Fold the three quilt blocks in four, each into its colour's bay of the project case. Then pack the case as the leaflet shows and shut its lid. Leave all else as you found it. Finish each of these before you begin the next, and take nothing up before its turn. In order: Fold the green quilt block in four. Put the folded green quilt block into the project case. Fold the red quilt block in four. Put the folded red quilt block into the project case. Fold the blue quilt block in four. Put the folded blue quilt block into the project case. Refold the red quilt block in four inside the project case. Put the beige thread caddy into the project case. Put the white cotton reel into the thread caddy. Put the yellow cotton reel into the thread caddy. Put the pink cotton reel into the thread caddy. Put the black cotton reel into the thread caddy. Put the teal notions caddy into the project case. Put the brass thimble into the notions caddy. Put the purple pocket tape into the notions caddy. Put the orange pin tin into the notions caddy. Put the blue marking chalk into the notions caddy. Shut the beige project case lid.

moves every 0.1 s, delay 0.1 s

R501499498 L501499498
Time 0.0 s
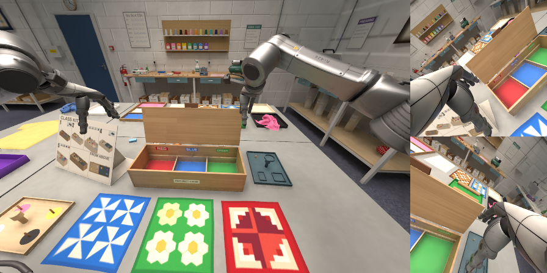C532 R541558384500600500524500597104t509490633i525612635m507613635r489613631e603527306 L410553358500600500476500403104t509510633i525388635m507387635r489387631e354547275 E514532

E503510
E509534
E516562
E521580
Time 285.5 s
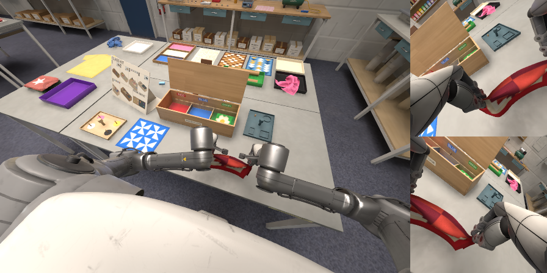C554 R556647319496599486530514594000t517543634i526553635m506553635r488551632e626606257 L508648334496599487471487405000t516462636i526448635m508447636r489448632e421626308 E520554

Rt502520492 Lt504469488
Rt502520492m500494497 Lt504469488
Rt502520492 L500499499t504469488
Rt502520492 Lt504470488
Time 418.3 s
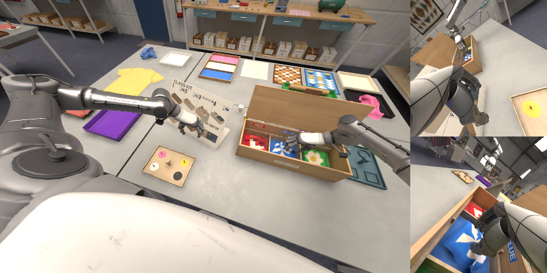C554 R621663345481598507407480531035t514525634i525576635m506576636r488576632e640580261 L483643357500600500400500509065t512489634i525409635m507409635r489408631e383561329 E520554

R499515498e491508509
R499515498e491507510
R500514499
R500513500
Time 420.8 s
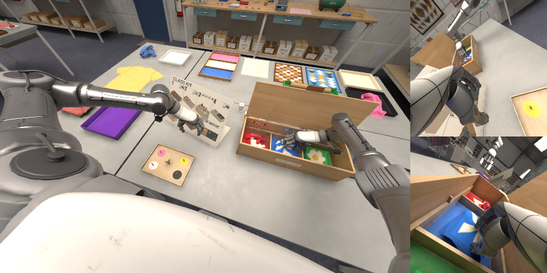C554 R625669354481598506407480531035t514525634i525576635m506576636r488576632e624593274 L483637357500600500400500509065t512489634i525409635m507409635r489408631e382558329 E520554

Re507513494 Le500509501
R500499498e505511497 Le500508501
Re503509499 L500500499e501507501
R499500499 Le502506502
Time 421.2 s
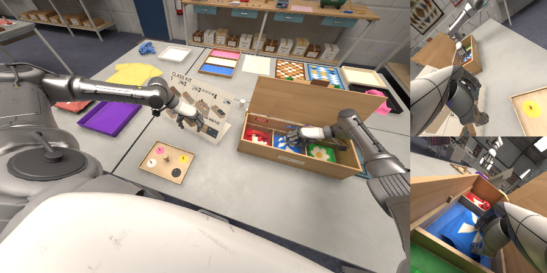C554 R625662353481598506407480531035t514525634i525576635m506576636r488576632e629592269 L483630357500600500400500509065t512489634i525409635m507409635r489408631e381553328 E520554

hold
hold
hold
R499499498
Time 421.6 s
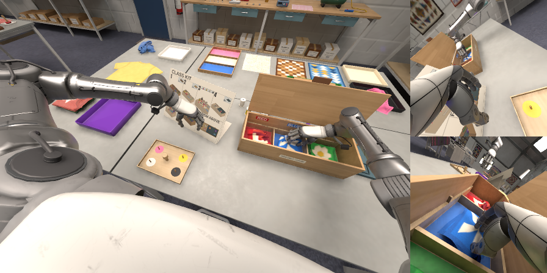C554 R625660353480598506407479531035t514525634i525576635m506576636r488576632e630591269 L483628357500600500400500509065t512489634i525409635m507409635r489408631e381552328 E520554

hold
hold
R500499500
R501499502
R501499504
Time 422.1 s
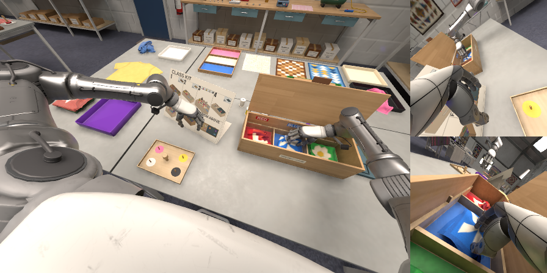C554 R625660354480598506407479531035t514525634i525576635m506576636r488576632e629591269 L483628357500600500400500509065t512489634i525409635m507409635r489408631e381552328 E520554

R501499506
R501499507501500499500
R502499506
R502498504
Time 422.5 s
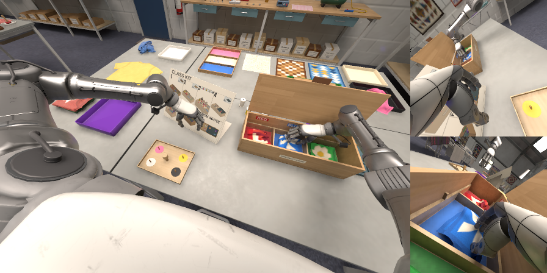C554 R626660357481598507407479531035t514525634i525576635m506576636r488576632e627590274 L483628357500600500400500509065t512489634i525409635m507409635r489408631e381552328 E520554

R501499503
hold
hold
hold
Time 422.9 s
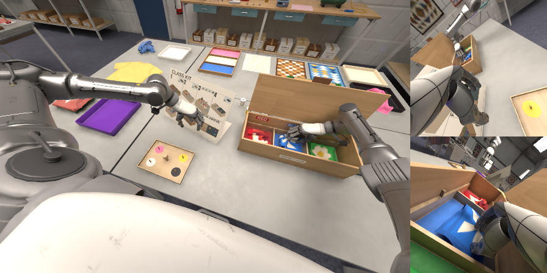C554 R627660359481598507407480531034t514525634i525576635m506576636r488576632e624588278 L483628357500600500400500509065t512489634i525409635m507409635r489408631e381552328 E520554

hold
R498492498
R498485498
R498479498500501499500
R497476499499501498500
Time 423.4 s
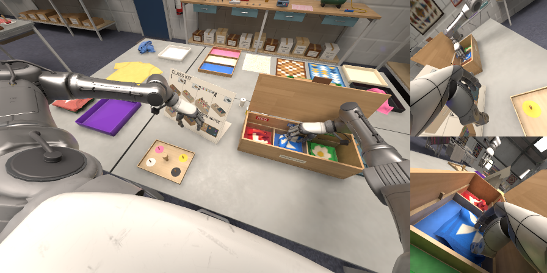C554 R627657358481598507407480531035t514525634i525576635m506576636r488576632e627588275 L483628357500600500400500509065t512489634i525409635m507409635r489408631e381552328 E520554

R495475497498500496500
R493475495498500495500
R492475494498500494500e513490488
R492476492498500493500
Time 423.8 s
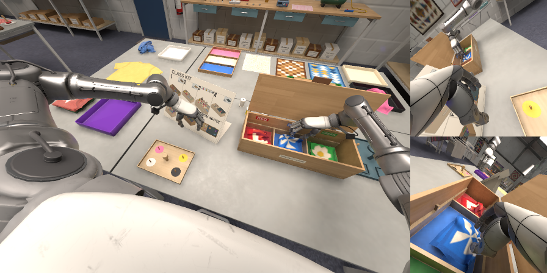C554 R625647358487599505406486532035t514525634i525576635m506576636r488576632e632586269 L483628357500600500400500509065t512489634i525409635m507409635r489408631e381552328 E520554

R490476490498500494500
R489478489498500495500
R490482490498500495500
R492487492499500496500
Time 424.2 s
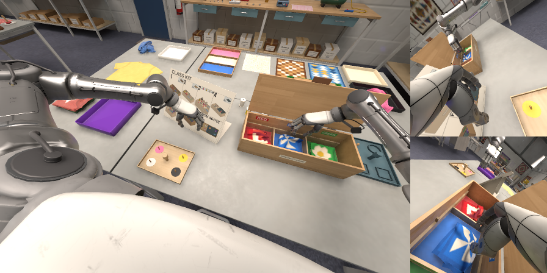C554 R621638354497600502405497532035t514525634i525576635m506576636r488576632e639582262 L483628357500600500400500509065t512489634i525409635m507409635r489408631e381552328 E520554

R496493495
hold
R500499499
hold
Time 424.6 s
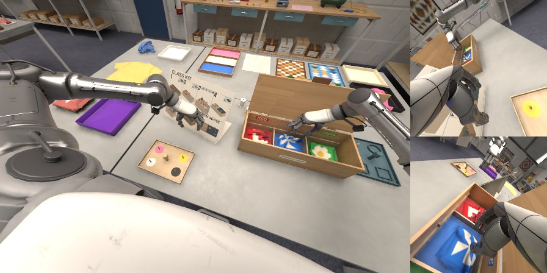C554 R620634352501600501405501532035t514525634i525576635m506576636r488576632e640581260 L483628357500600500400500509065t512489634i525409635m507409635r489408631e381552328 E520554

R500499498t500502500i500499500m500497500r500498500
R499503493502500502500t501505500i500495500m500494499r500494500
R498508488505500504500i500492500
R499513483508500505500t501504500i500496500m500495500r500494500
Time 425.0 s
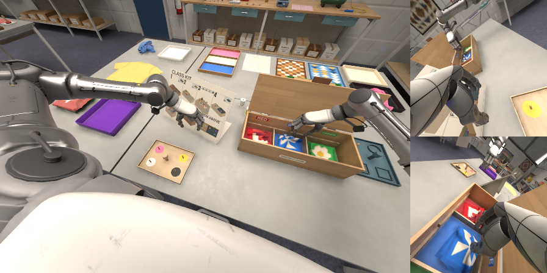C554 R619635351500600502405499532030t515528634i525574635m506573635r488574632e641581259 L483628357500600500400500509065t512489634i525409635m507409635r489408631e381552328 E520554

R499516481510501507500t501504500i500495500m500496500r500495500
R498518482511501508500i500496500m500496500
R498520485510501507500t501504500
R498521488508501505500t500504499
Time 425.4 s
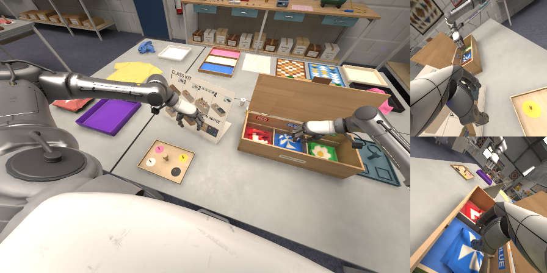C554 R618642345491598516406486532018t516533634i525567635m506567635r488567632e642588246 L483628357500600500400500509065t512489634i525409635m507409635r489408631e381552328 E520554

R498522491506500504500t501512497i499494498m500496499
R499522493t500499500i500501500m500501500e495510496
R499523494t500504499i500497499m500499500
R500523496t499495502i501503501m500502501
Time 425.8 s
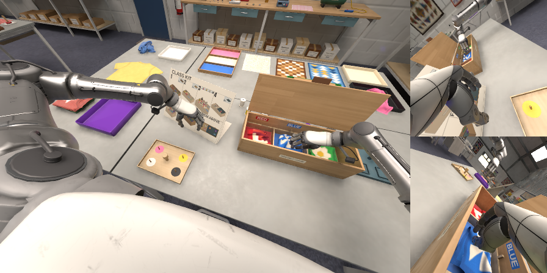C554 R618651342485596524408478531007t517540633i524563634m506564635r488567632e641595240 L483628358500600500400500509065t512489634i525409635m507409635r489408631e381552329 E520554

R499523497
R500518498
R500513499
R500507499
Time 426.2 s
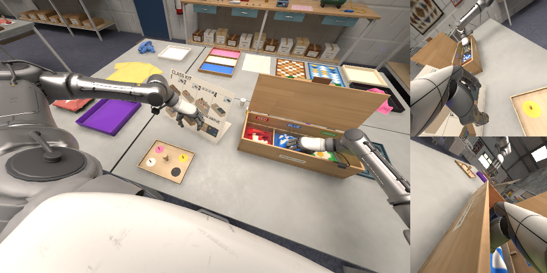C554 R618661341485596524408478531014t516536634i525566635m506566635r488567632e638599240 L483628357500600500400500509065t512489634i525409635m507409635r489408631e381552329 E520554

hold
hold
hold
R500502500t500498500
R500502502
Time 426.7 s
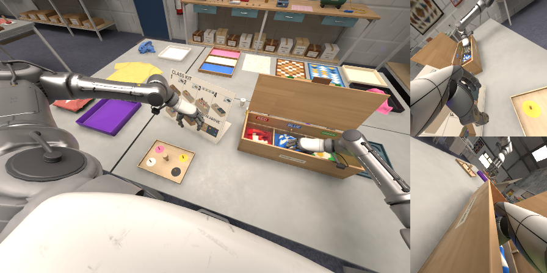C554 R618662341485596524407478531013t516537634i525566635m506566635r488567632e638599241 L483628358500600500400500509065t512489634i525409635m507409635r489408631e381552329 E520554

R500502504t499497500
R501502506t499496501
R502501506
R502501506t499495502
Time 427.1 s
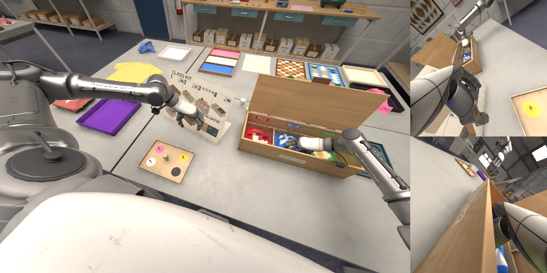C554 R618662343485596524407478531012t517538633i525566635m506566635r488567632e637600243 L483628358500600500400500509065t512489634i525409635m507409635r489408631e381552329 E520554

R502501506t499494502
R502501506
R502501505t499493502
R501501503
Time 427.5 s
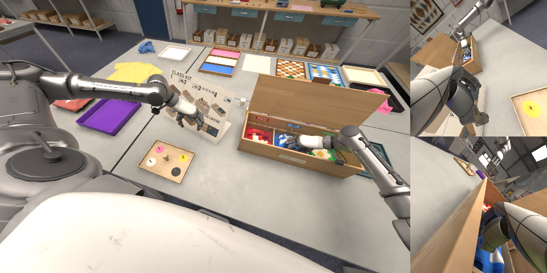C554 R619662346485596524407478531012t516538634i525566635m506566635r488567632e637599246 L483628358500600500400500509065t512489634i525409635m507409635r489408631e381552329 E520554

hold
Rt499493501
R501502500
Rt499493501
Rt499492501
R500500500
R500493499
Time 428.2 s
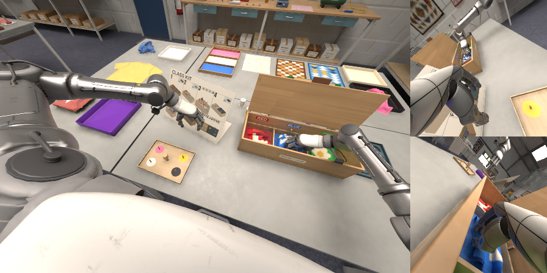C554 R620662347485596524407478531013t516537634i525566635m506566635r488567632e636599247 L483628358500600500400500509065t512489634i525409635m507409635r489408631e381552329 E520554

R500484499t499493502
R498475500498500498500t500504500i499499500m500499500r500497500
R497469501495500497500t501512497i499496499m500497499r500494500
R494467503492499495500t501505499i499500500m500500499r500501500
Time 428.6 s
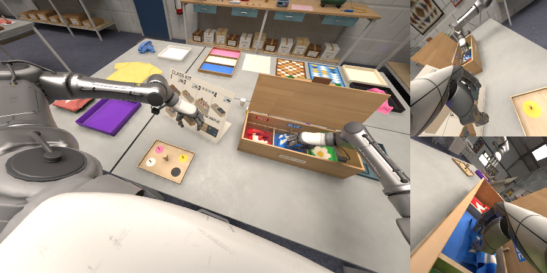C554 R619656347486596523407479531019t515530635i525566635m506566635r488566632e638597246 L483628357500600500400500509065t512489634i525409635m507409635r489408631e381552328 E520554

R492466505491499494500i500501500m500501500e507475519
R490467507490499493500
R490469507490499494500r500501500
R491474507492500495500
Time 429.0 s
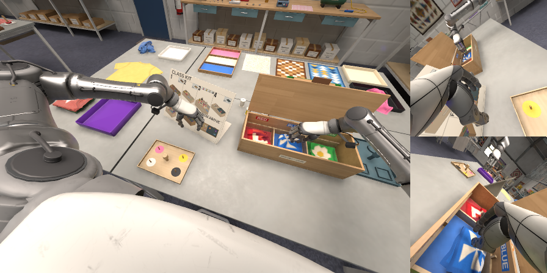C554 R617643348495599510406492532014t516536634i524565635m506566635r488566632e641587252 L483628357500600500400500509065t512489634i525409635m507409635r489408631e381552328 E520554

R492480505494500496500
R495488502
R498496500499500499500
hold
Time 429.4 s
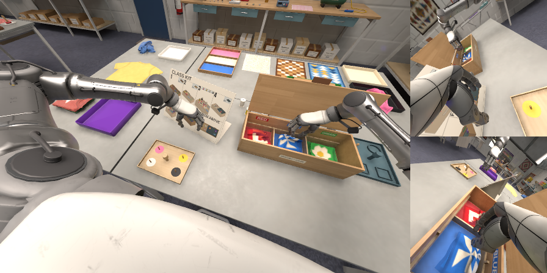C554 R614634351501600501405500532014t516535634i524565635m506566635r488567632e641582258 L483628357500600500400500509065t512489634i525409635m507409635r489408631e381552328 E520554

hold
hold
R500499499
hold
R500499500
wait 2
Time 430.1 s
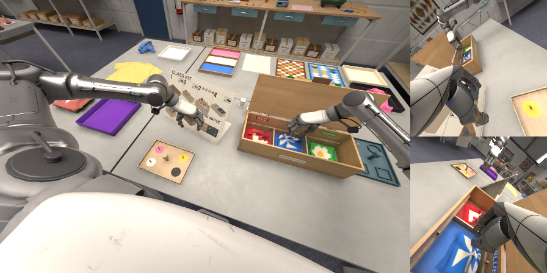C554 R614635351501600501405501532014t516535634i524565635m506566635r488567632e641581259 L483628357500600500400500509065t512489634i525409635m507409635r489408631e381552328 E520554

hold
R504505498503500502500
R509511498507500505500
R513517498510500507500
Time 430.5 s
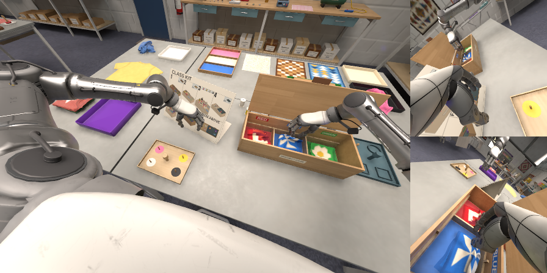C554 R615636351499600504405498532014t516535634i524565635m506566635r488567632e641582258 L483628357500600500400500509065t512489634i525409635m507409635r489408631e381552328 E520554

R514521498512501508500
R512524498512501508500
R509524499511501507500
R505525501507501504500
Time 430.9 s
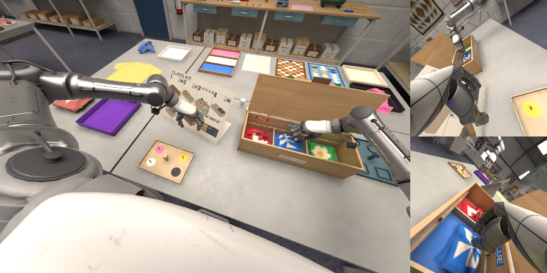C554 R620645352487597520407481531014t516535634i524565635m506566635r488567632e640590252 L483628357500600500400500509065t512489634i525409635m507409635r489408631e381552328 E520554

R502525501
R501525500
R501524500
R500520500
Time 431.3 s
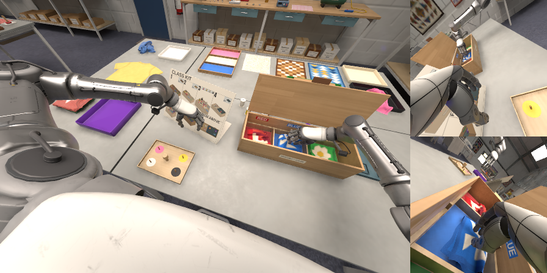C554 R621657352485596524408478531014t516535634i524565635m506566635r488567632e636596252 L483628357500600500400500509065t512489634i525409635m507409635r489408631e381552328 E520554

R500514499
R499507499
hold
R500501499
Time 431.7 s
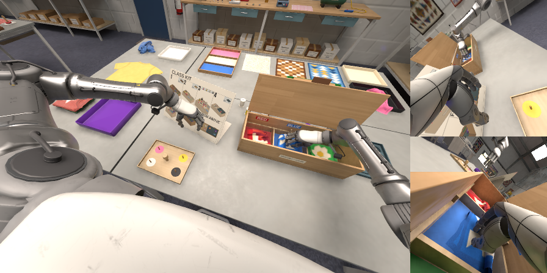C554 R621662353485596524408478531014t516536634i524565635m506566635r488567632e634599254 L483628357500600500400500509065t512489634i525409635m507409635r489408631e381552328 E520554

hold
hold
R498500496
R497501493
R495501491e503500494
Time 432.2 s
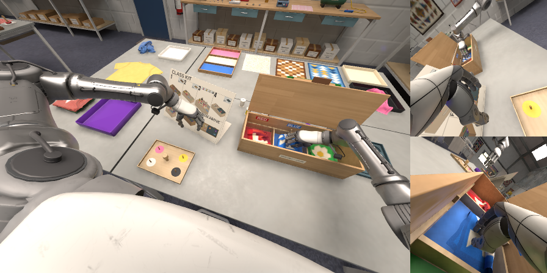C554 R621662352486596524407478531013t516536634i524565635m506566635r488567632e634599253 L483628357500600500400500509065t512489634i525409635m507409635r489408631e381552328 E520554

R494500488
R493500487
R493500487t500498500
R493500488
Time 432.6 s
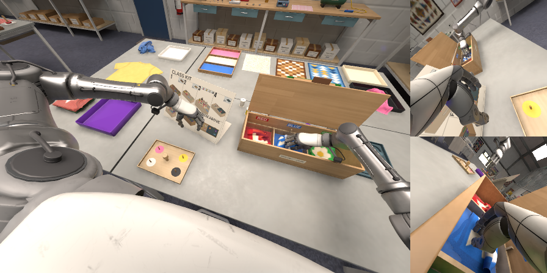C554 R618662348486596524407479531013t516536634i524565635m506566635r488567632e636599248 L483628357500600500400500509065t512489634i525409635m507409635r489408631e381552329 E520554

R494500488t500498501
R495500490
R496501492
R498501495
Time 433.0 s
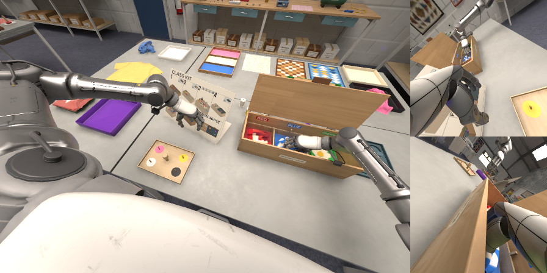C554 R616662344486596524407479531014t516536634i524565635m506566635r488567632e637600243 L483628358500600500400500509065t512489634i525409635m507409635r489408631e381552329 E520554

R499501497t500498500
hold
hold
R499493498t499495500i500502500m500502500r500502500
R499484498t499491500i500506500m500505500r500505500
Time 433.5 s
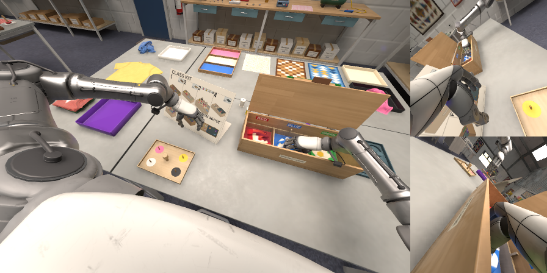C554 R616662343486596524407478531014t516535634i524565635m506566635r488567632e637600242 L483628357500600500400500509065t512489634i525409635m507409635r489408631e381552329 E520554

R499478499500502500500t499494500m500505500r500505500
R500478500499505500500t500498500m500504500
R501480501498509499500t500501500
R503483501497514499500
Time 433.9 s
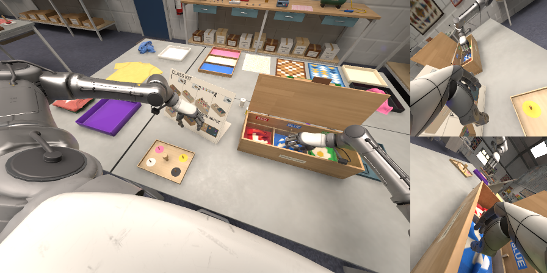C554 R616653344487596524409479536027t515529634i524571635m506571635r488572632e640597240 L483628357500600500400500509065t512489634i525409635m507409635r489408631e381552329 E520554

R504486502496516499500e508490493
R506487503496516498500
R506488504497515498500
R507490504497515498500
